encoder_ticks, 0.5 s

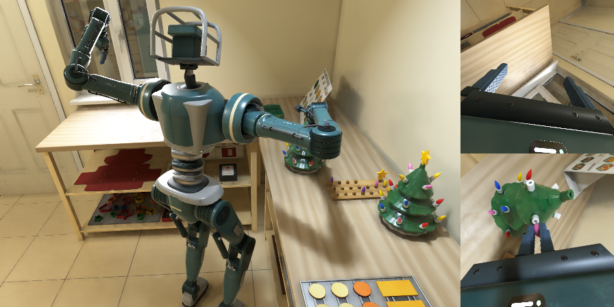R joints 76 108 -80 134 -93 44 -65, 379 -365 219, 60 25 -76, 79 -5 61, 11. L joints 62 141 -24 102 88 -108 -32, 84 632 538, 5 64 -77, -2 77 64, 110. Torso joints 427. Base. Camera -808 -734 835, 71 49 -51, 54 -84 -5
2914,3277,1139,3570,994,2551,1313,11,2758,3649,1776,3207,3048,818,1683,110,427,0,0,2048

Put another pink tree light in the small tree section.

2898,3246,1125,3564,945,2533,1353,9,2757,3648,1776,3207,3048,818,1684,110,427,0,0,2048
